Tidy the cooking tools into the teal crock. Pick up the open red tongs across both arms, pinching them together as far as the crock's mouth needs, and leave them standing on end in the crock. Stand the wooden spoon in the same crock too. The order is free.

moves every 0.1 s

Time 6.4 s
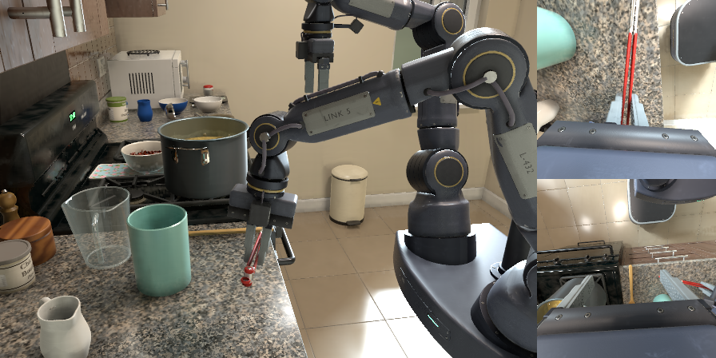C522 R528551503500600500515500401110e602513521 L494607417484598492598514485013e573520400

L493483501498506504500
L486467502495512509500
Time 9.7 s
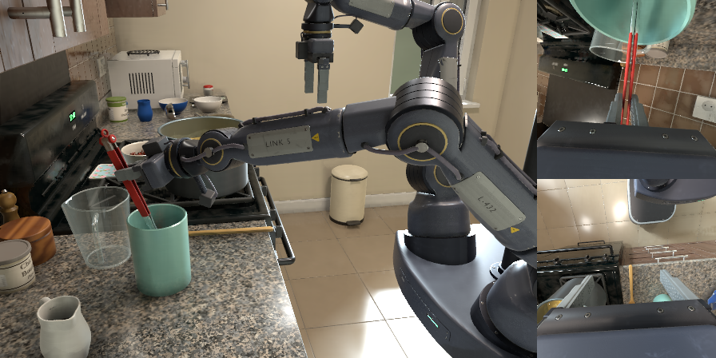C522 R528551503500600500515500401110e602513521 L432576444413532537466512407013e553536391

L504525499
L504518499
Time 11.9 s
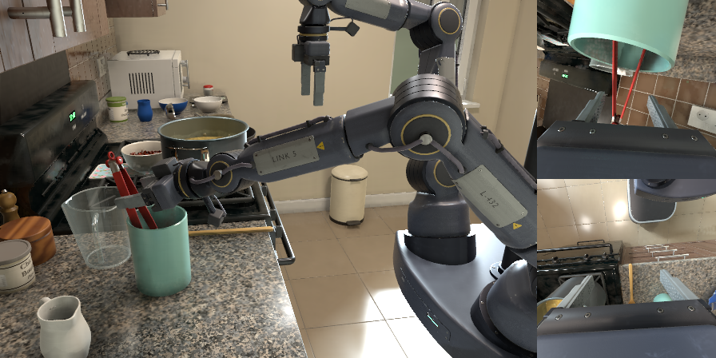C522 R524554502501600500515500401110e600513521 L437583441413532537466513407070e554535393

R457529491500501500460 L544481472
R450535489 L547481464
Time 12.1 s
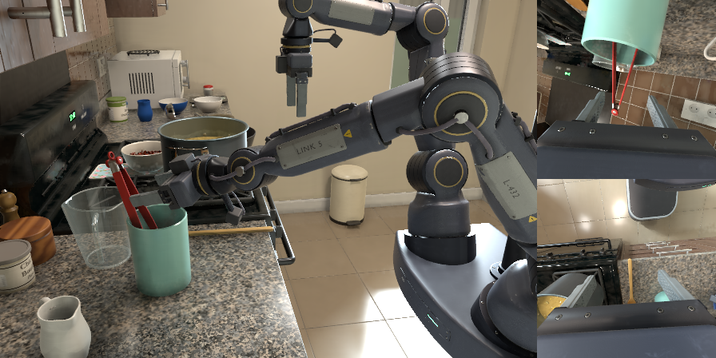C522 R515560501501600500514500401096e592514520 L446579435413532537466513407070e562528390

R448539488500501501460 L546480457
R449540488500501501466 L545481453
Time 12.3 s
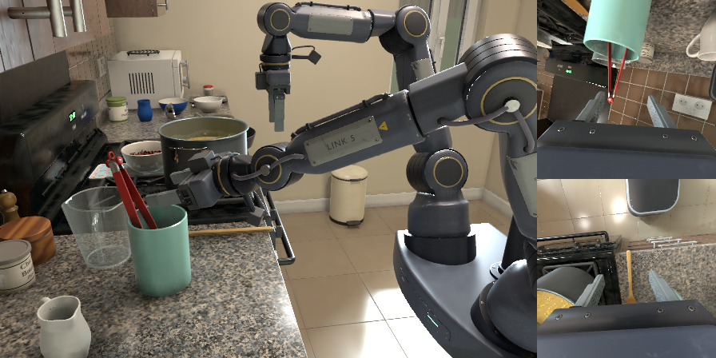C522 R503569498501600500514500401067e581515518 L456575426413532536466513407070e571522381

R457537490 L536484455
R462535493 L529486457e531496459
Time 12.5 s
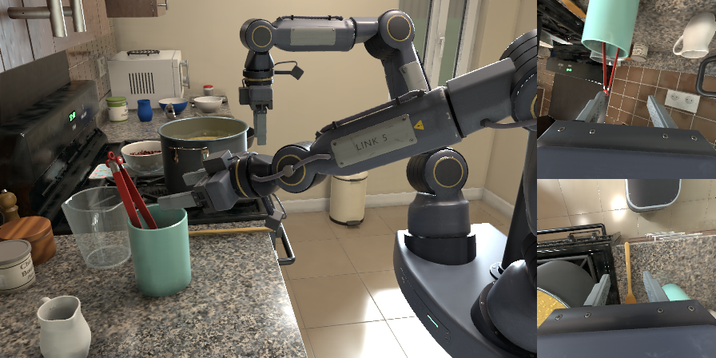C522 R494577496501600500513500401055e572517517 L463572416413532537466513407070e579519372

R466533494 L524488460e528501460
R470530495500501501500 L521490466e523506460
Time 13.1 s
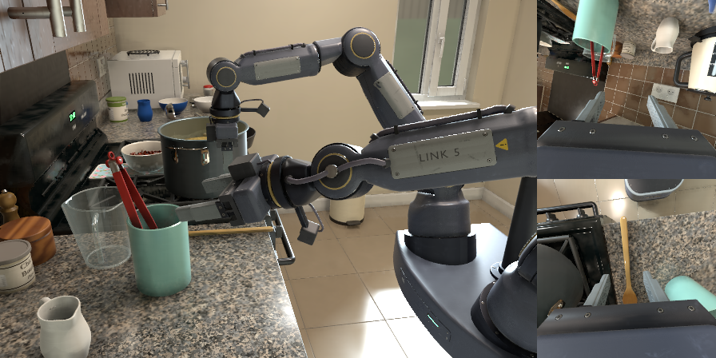C522 R475597493501600500512500401055e552527513 L474567397413532536466513407070e593524348

R467553494 L509494482e510516474
R470555495500501501500 L504497492e503508488
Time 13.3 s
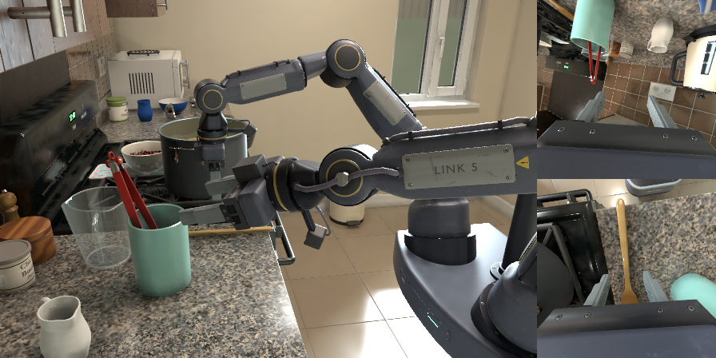C522 R468609491501600501511501401055e544533511 L475566393413532536466513407070e596528342

R478549498 Le499503497
R488535500 L501499501
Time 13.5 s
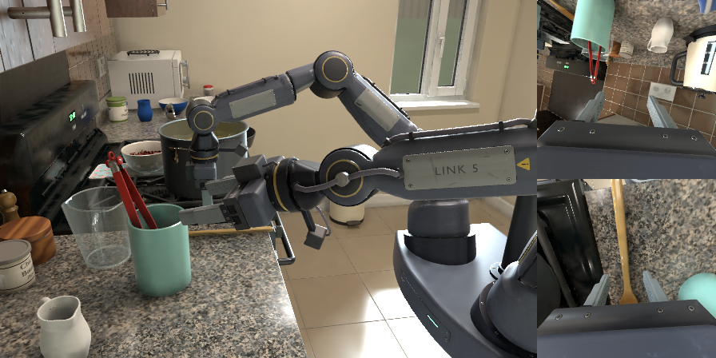C522 R464619491501600500511500401055e538539509 L475566393413532537466513407070e596528341

R495520501
R499508500
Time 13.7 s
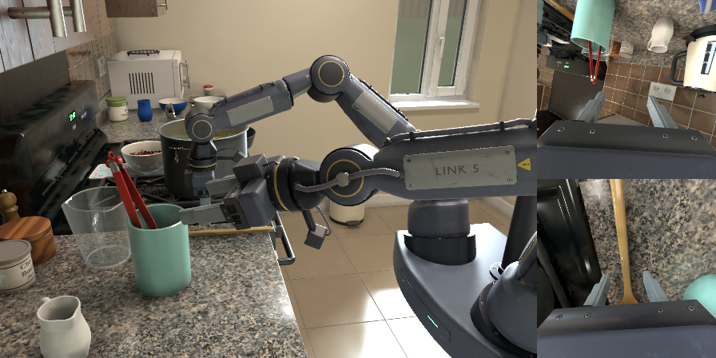C522 R463623491500600500511500401055e536541509 L475566393413532537466513407070e597528341

hold
hold
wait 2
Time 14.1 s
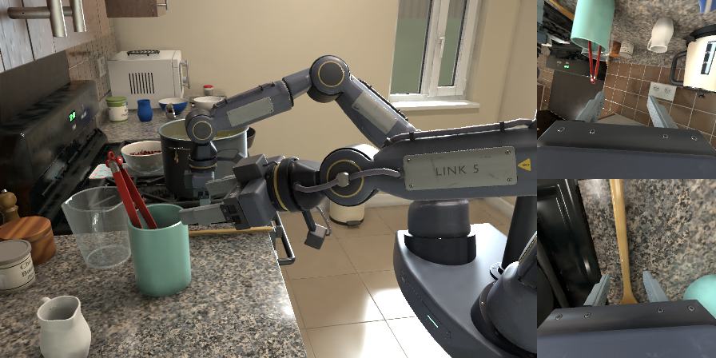C522 R463623491500600500511500401055e536541509 L475566393413532537466513407070e596529341

hold
R502498500
hold
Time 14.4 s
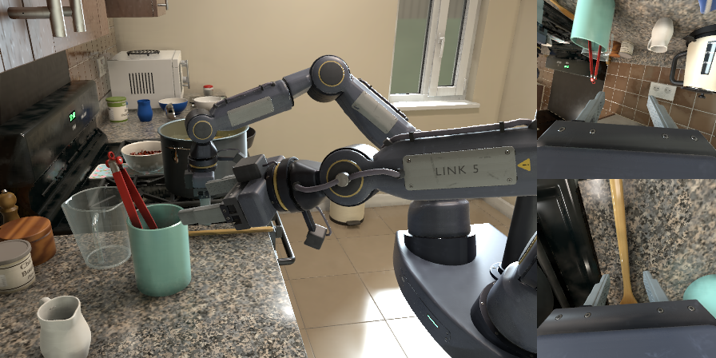C522 R463623491500600500511500401055e536541509 L475566393413532537466513407070e596529341

hold
R501499501
hold
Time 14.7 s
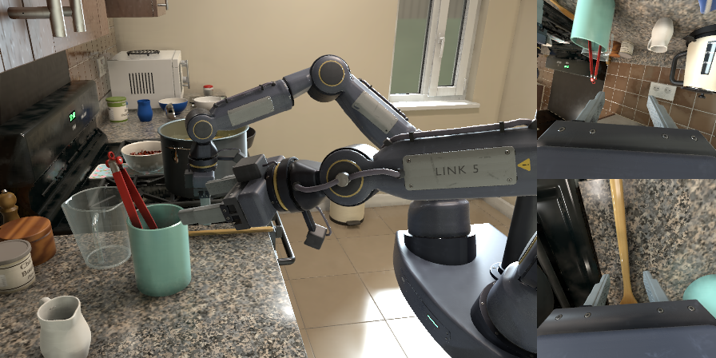C522 R463622491500600500511500401055e536541509 L475566393413532537466513407070e596529341

R501501501
R502511501
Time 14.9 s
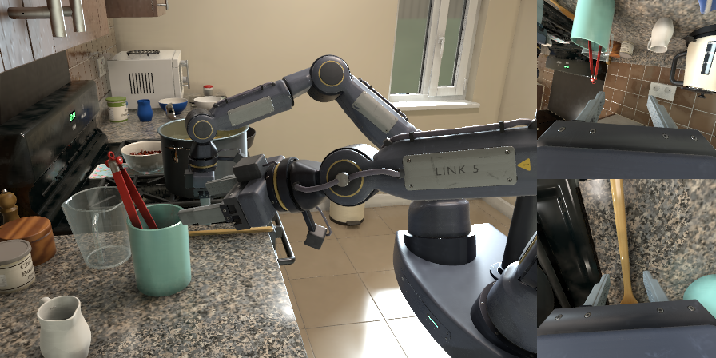C522 R463623491500600500511500401055e536541509 L475566393413532537466513407070e596529341

R503520502500501500500
R503522502
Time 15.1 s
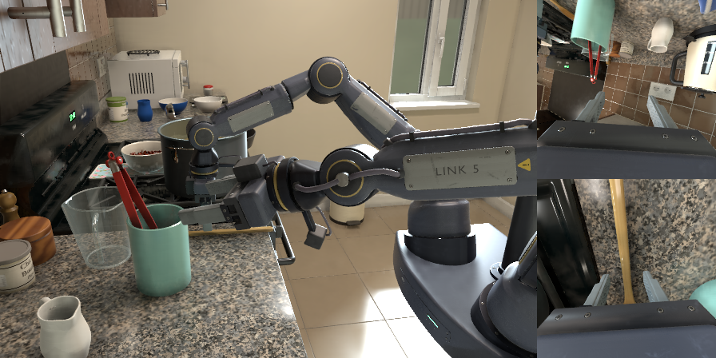C522 R463628492500600500510500401055e536542509 L475566393413532537466513407070e596529341

R502520501
R502516500
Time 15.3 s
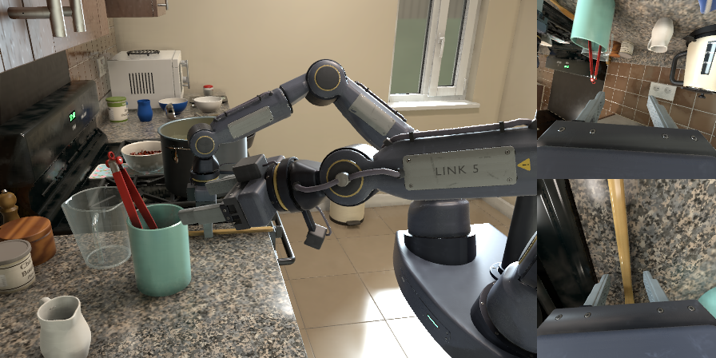C522 R464632492500600500510500401055e534544510 L475566393413532537466513407070e596529341

R502511500
R502506500
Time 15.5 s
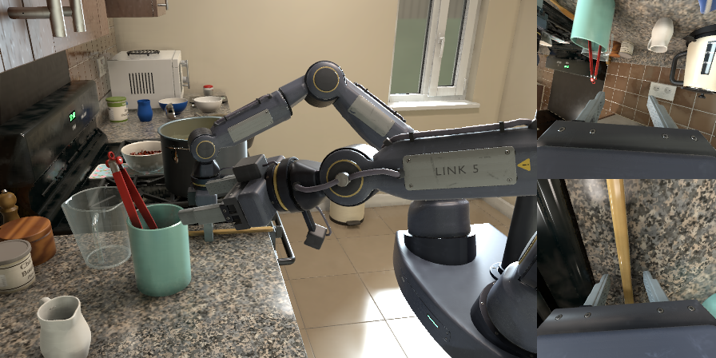C522 R464634492500600500510500401055e534544510 L475566393413532537466513407070e596529341

hold
hold
R501501500500500500460
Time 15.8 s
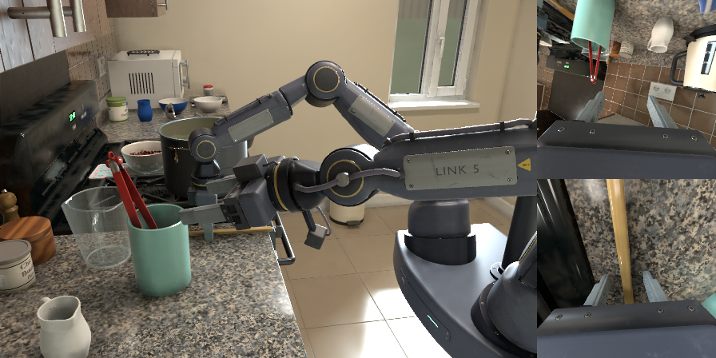C522 R464634492500600500510500401055e534544510 L475566393413532537466513407070e596528341

R501501500500500500460
R501501500500500500460
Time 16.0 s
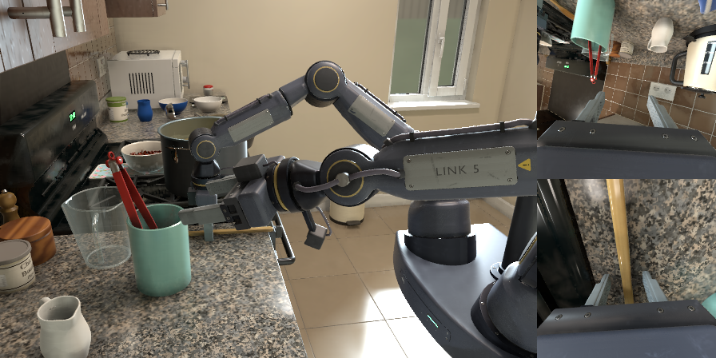C522 R464634492500600500510500401045e534544510 L475566393413532537466513407070e596529341

R501501500500500500460
R502501500500500500462
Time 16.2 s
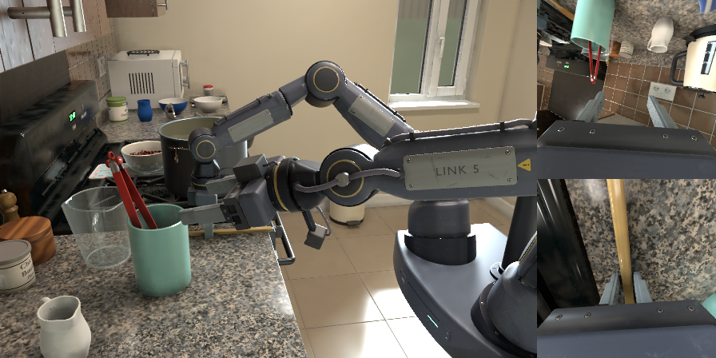C522 R464634492500600500510500400020e534544510 L475566393413532537466513407070e596529341

hold
hold
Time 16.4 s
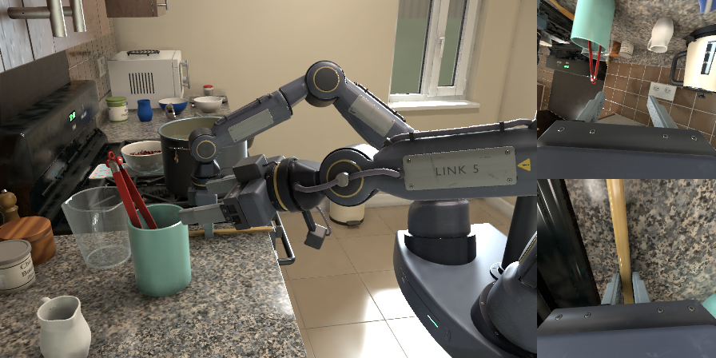C522 R464634492500600500510500400019e534544510 L475566393413532537466513407070e596529341

hold
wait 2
R502487499500500502500
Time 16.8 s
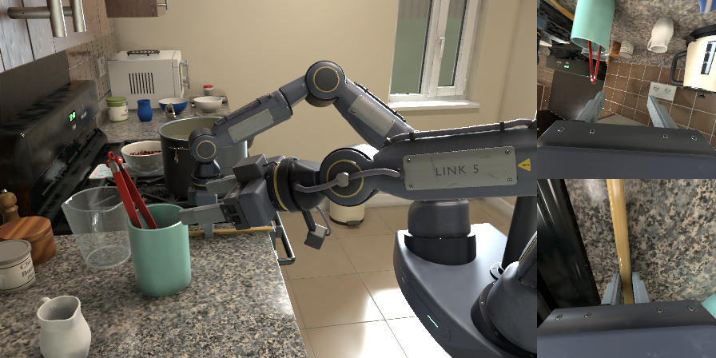C522 R464634492500600500510500401019e534544510 L475566393413532537466513407070e596529341

R503471498500501504500
R503454497501503509500
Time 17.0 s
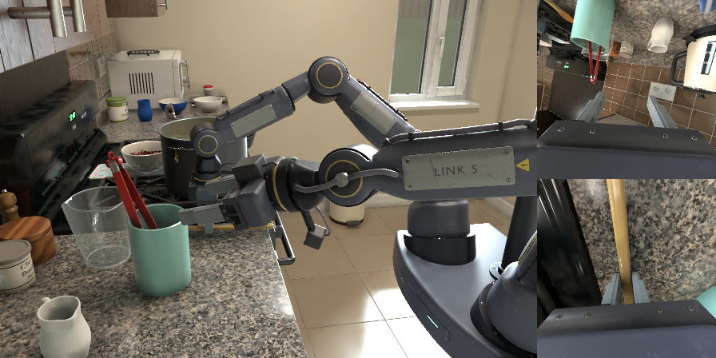C522 R464629491497600500509500400019e537541510 L475566393413532537466513407070e596529341

R504448497501505512500
R503454496501505513500
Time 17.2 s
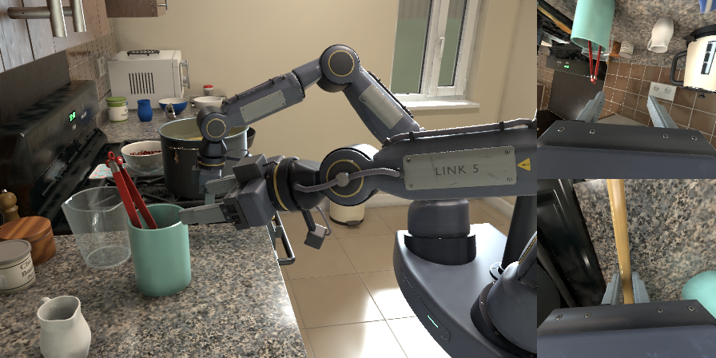C522 R465618490488599501506502400019e543534510 L475566393413532537466513407070e596528341

R503465495500504511500
R502482497500502506500
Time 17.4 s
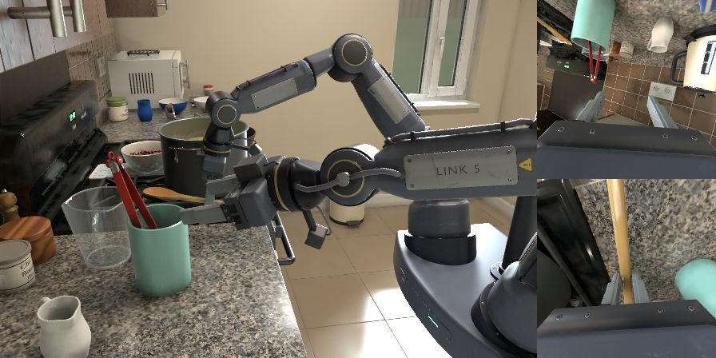C522 R465611489480598502503503400019e549529510 L475566393413532537466513407070e596529341

hold
hold
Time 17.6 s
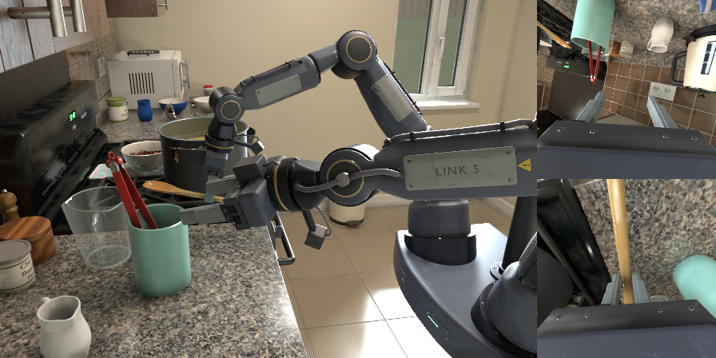C522 R465609489478598502502503400019e550528510 L475566393413532537466513407070e596529341

hold
hold
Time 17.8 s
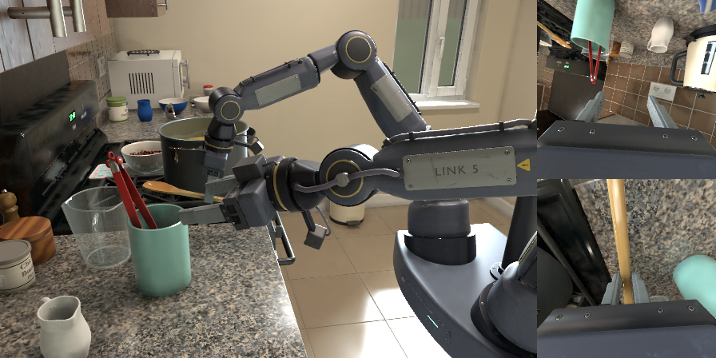C522 R465609489478598502502503400019e550528510 L475566393413532537466513407070e596529341

R502482497500502506500
R503464494501505513500
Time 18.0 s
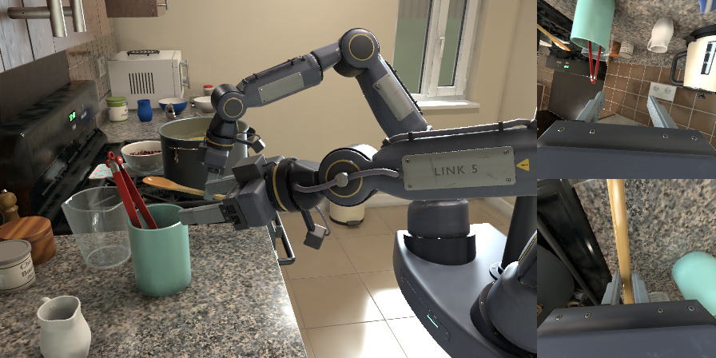C522 R465604488473596503500503400019e552527510 L475566393413532537466513407070e596529341

R503451490501507520500
R502448488501508523500
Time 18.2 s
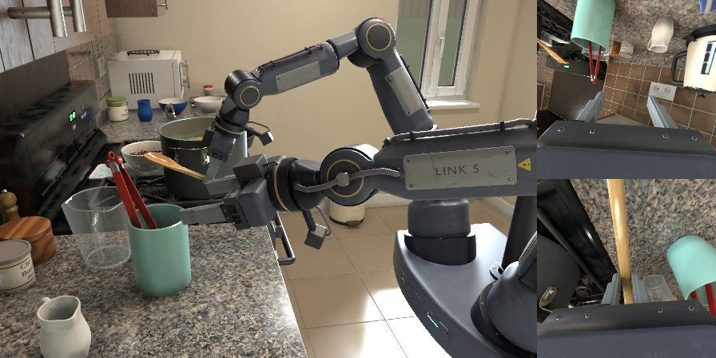C522 R466594486458591505494503400019e560521510 L475566393413532537466513407070e596528341

R501449485501509524500e533483499
R499449483501509525500
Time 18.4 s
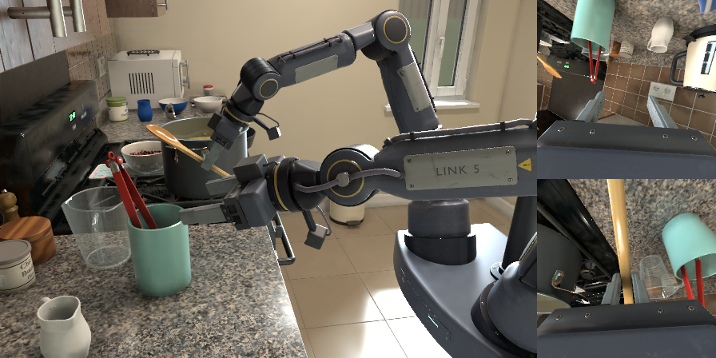C522 R466583483443582510486502401019e567517509 L475566393413532537466513407070e596529341

R497453482502509525500
R495454480502509526500
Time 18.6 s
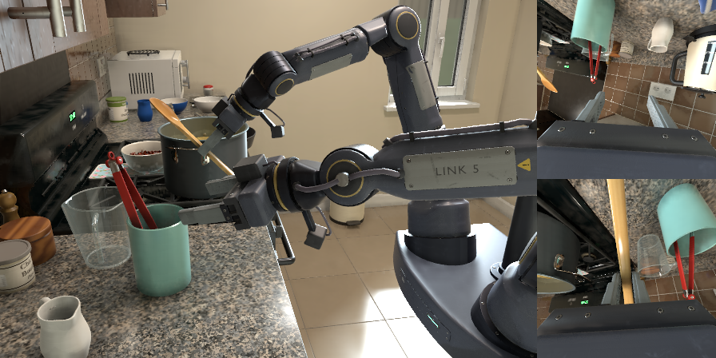C522 R465573479430570515480501402019e572515508 L475566393413532537466513407070e596529341

R493458478501509525500
R490459475501509525500
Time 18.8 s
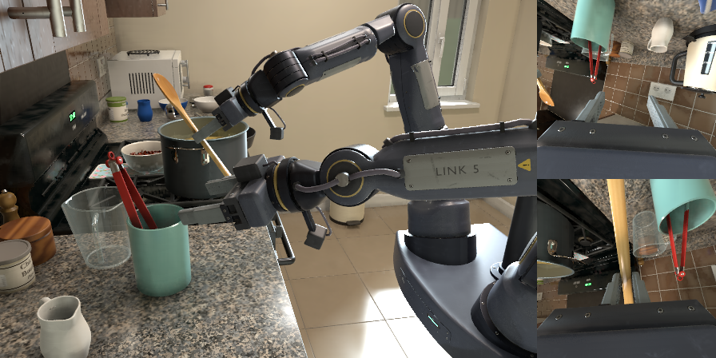C522 R463564474420556520474497404019e574514505 L475566393413532537466513407070e596529341

R488463471501509525500
R485465466501509525500
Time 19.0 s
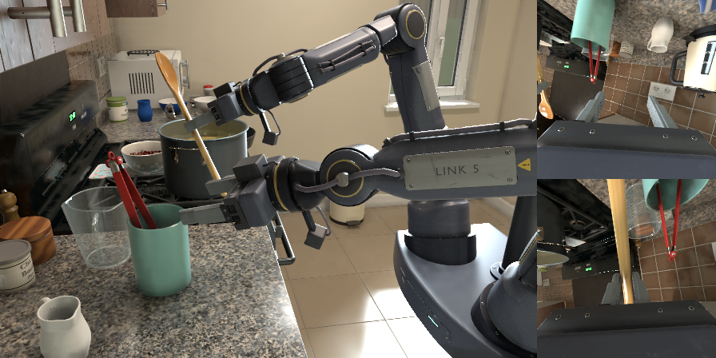C522 R460557467412540526468492405019e572514500 L475566393413532537466513407070e596529341

R479471462501508523500
R475478462501506520500
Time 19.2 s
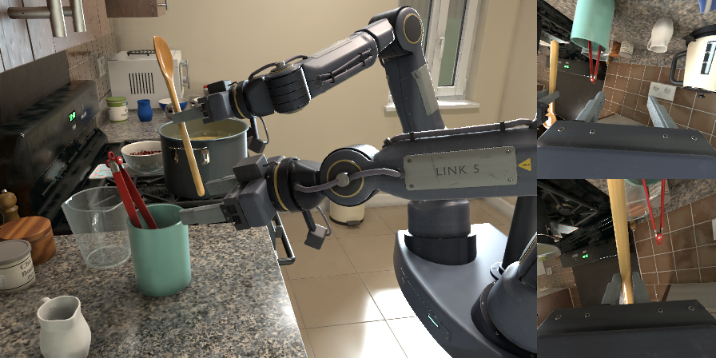C522 R455551459409526531465488407019e568515492 L475566393413532537466513407070e596528341

R477486469501505514500
R484493481501503508500
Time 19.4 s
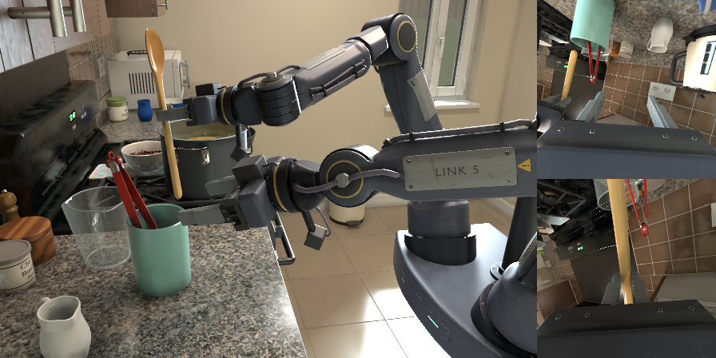C522 R450549453408518535463485408019e563518483 L475566393413532537466513407070e596528341

R492497492500501504500
R498498499
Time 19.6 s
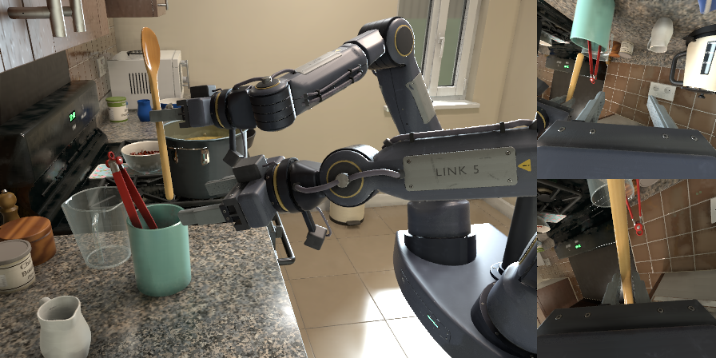C522 R449548451408516535463484409019e561519480 L475566393413532537466513407070e596528341

hold
hold
R501500501
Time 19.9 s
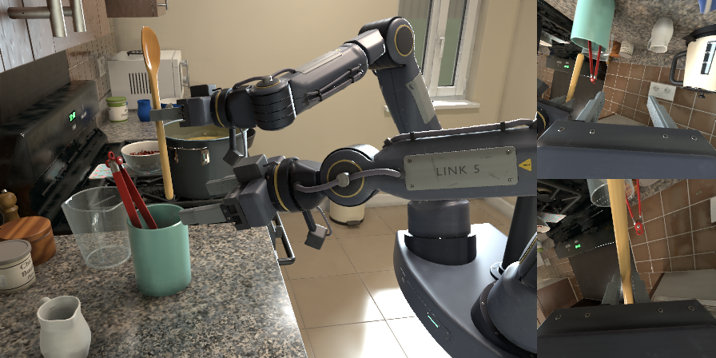C522 R449548451408516535463484409019e561519480 L475566393413532537466513407070e596528341

hold
hold
R501500502
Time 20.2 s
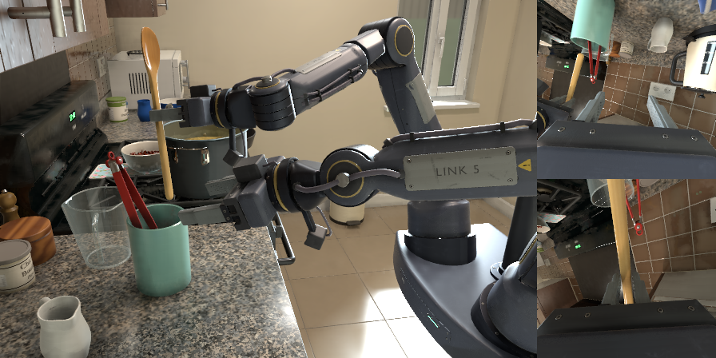C522 R449548451408516535463484409019e561519480 L475566393413532537466513407070e596529341

hold
hold
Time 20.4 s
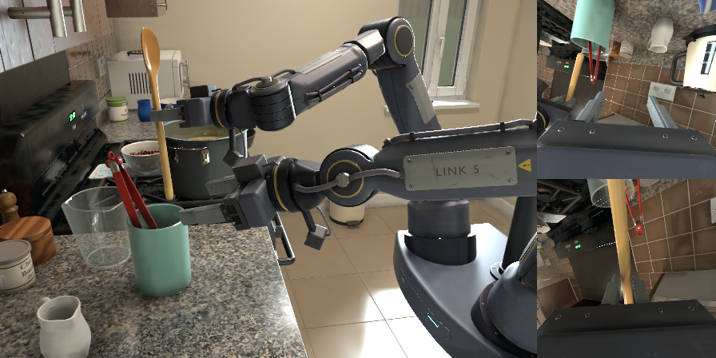C522 R449549451408516535463484409019e561519480 L475566393413532537466513407070e596529341

hold
R502517501
